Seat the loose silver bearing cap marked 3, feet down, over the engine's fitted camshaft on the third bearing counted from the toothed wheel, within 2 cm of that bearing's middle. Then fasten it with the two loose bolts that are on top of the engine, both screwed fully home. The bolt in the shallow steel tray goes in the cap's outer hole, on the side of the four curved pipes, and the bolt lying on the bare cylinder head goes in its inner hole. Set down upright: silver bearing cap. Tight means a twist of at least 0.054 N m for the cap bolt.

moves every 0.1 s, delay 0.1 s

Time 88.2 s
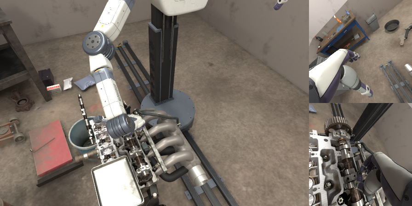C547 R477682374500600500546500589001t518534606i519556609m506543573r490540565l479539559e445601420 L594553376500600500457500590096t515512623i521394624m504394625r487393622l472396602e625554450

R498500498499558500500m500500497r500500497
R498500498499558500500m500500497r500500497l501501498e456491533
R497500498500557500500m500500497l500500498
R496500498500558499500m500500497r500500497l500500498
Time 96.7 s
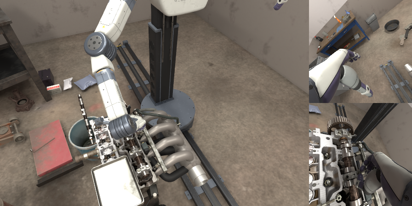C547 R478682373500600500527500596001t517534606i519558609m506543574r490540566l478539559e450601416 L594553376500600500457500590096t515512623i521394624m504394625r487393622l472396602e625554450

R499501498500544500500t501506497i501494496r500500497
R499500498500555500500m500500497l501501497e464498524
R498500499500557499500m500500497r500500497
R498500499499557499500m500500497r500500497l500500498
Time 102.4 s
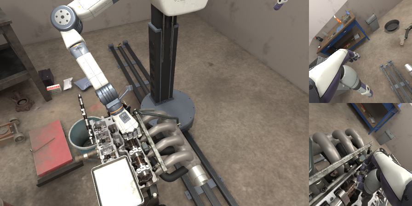C547 R476683372499600500578501438006t518532606i518563608m506543574r490540565l478540558e417585438 L594553376500600500457500590096t515512623i521394624m504394625r487393622l472396602e625554450

R501499499500478500500e506519506
R501500499500478499500l501499501
R500501499500476499500t498500500
R501501499500463500500
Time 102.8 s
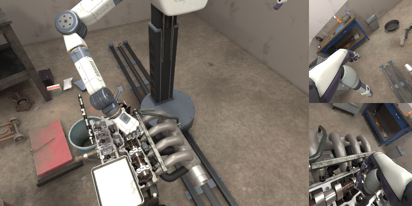C547 R477683373500600500594500466006t520532606i518563608m506543574r490540566l479539559e420592439 L594553376500600500457500590096t515512623i521394624m504394625r487393622l472396602e625554450

R501500498500451500500t497499501
R502500497500443500500t496499501
R502500497500442500500t494499501
R502500497501442500500t492498501
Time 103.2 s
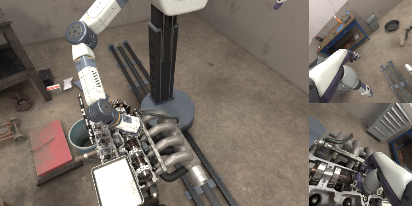C547 R477682374500600499592500540005t523533606i518563608m506543574r490540566l479539559e433600430 L594552377500600500457500590096t515512623i521394624m504394625r487393622l472396602e625554450

R503501496501443501500
R504501495500442501500t490495502e544499466
R506500494500447500500t489493503e537496472
R507499493501466500500t488490504
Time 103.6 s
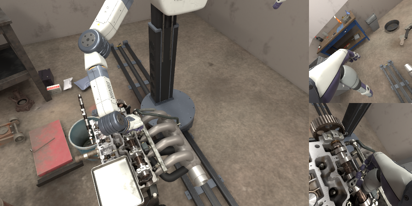C547 R475683375500600500538500593000t525539604i518563608m506543574r490540566l479539559e447600418 L593552377500600500457500590096t515512623i521394624m504394625r487393622l472396602e625554450

Rt486487504
Rt485484505
Rt483482505
R510499493t488489504i501495500
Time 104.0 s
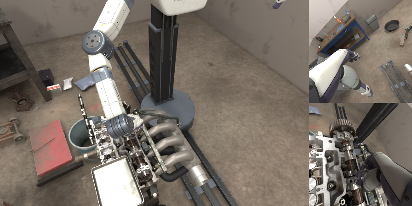C547 R475683375499600501527500596000t524539604i518563608m506543574r490540566l479539559e449600417 L593552377500600500457500590096t515512623i521394624m504394625r487393622l472396602e625554450

Rt492492503
R510499492t493493503i501494500
Rt493493503i500495500
Rt496497502i500495500
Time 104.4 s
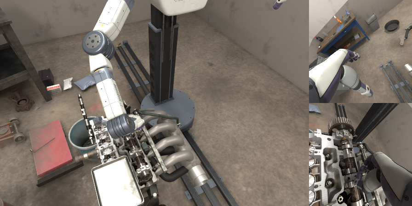C547 R478682373500600500527500596002t518534606i518558609m506543574r490540566l479539559e450600416 L594553376500600500457500590096t515512623i521394624m504394625r487393622l472396602e625554450

Rt499500499i500497498
R499500500500506500500t500503498i501495496m500500497r500500498l500500498
R499501499500526500500t501505497i502493495r500500497
R499501498500545501500t501505497m500500497r500500497l501500497
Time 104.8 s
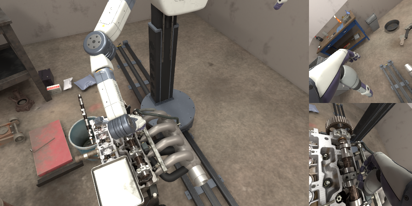C547 R478682373501600500540500592000t518536605i519556607m507543572r490540564l479539558e449601417 L594553376500600500457500590096t515512623i521394624m504394625r487393622l472396602e625554450

R498501498500555501500t501506498i502492496m500500497r500500497
R497501499500558500500i501492496m500500497r500500497l501501498e458496530
R497501499500559500500m500500497r500500497l500500498
R497501500500558500500m500500497r500500497l500500498
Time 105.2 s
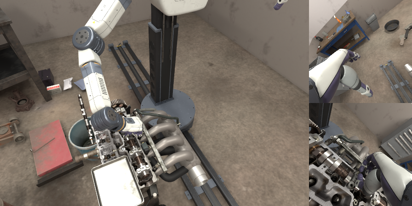C547 R478682372500600500594501535000t518536605i519556608m507543569r490540561l479540555e433599429 L594553376500600500457500590096t515512623i521394624m504394625r487393622l472396602e625554450

R497501500500557500500m500500497r500500497l500500498
R497501500500554499500t501506497m500500497l500501498e467477524
R498501501500542499500
R498501501500529499500m500501498r500501498l500501498e486480504
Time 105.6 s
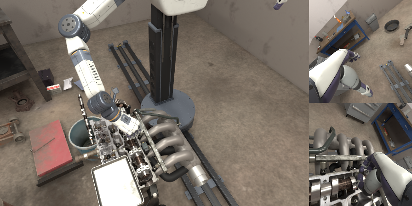C547 R477682372500600500593500464000t518536606i519556608m507543565r490540558l479540553e420591438 L594553376500600500457500590096t515512623i521394624m504394625r487393622l472396602e625554450

R499501501500523500500
R499501501500521500500
R499501501500520500500m500501499r499501499l500501499
R499501502500520500500e496497504
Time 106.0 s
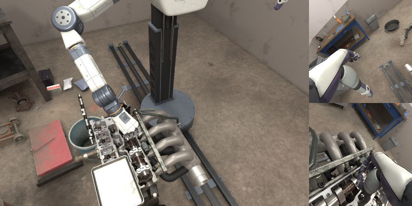C547 R476682372500600500577500437000t518535605i519555608m507545564r490541557l478541551e417585438 L594553376500600500457500590096t515512623i521394624m504394625r487393622l472396602e625554450

R500501502500520500500
R501501502500520499500r500502499e498520520
R501501502500521500500
R500501502500521500500
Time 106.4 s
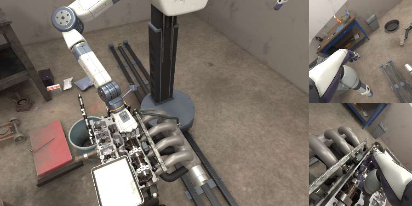C547 R476682372500600500556500417000t517535605i519555608m507545563r490543556l478542551e416591445 L594553376500600500457500590096t515512623i521394624m504394625r487393622l472396602e625554450

R501502502500523500500
R502502502501535500500
R501502502501549500500
R500501502500557500500
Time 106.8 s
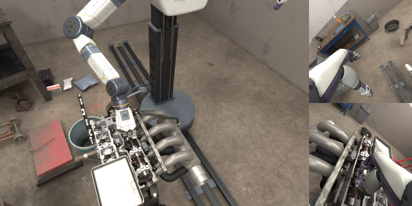C547 R476682372501600501511500401000t517535606i519555608m507545563r490543555l478542551e424609459 L594553376500600500457500590096t515512623i521394624m504394625r487393622l472396602e625554450

R500501502500558501500e559559525
R501501502500557501500
R502501501500558501500
R502501501500558500500
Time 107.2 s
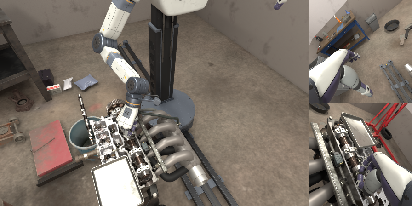C547 R476682373500600499435500424000t517535606i519555608m507545563r490543555l478542551e449630465 L594553376500600500457500590096t515512623i521394624m504394625r487393622l472396602e625554450

R502502500501558500500
R503501500502558500500
R503502500502557500500t503507496i501494497e558502465
R503502499501557500500
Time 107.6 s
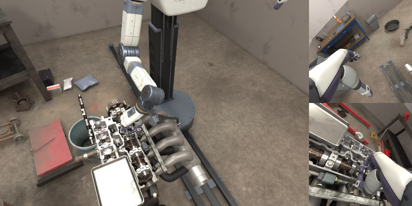C547 R476682374500600499400500496000t517535606i519555608m507545563r490543555l478542551e475636455 L594553376500600500457500590096t515512623i521394624m504394625r487393622l472396602e625554450

R503501499501554500500
R503501498501535500500
R502501498
hold
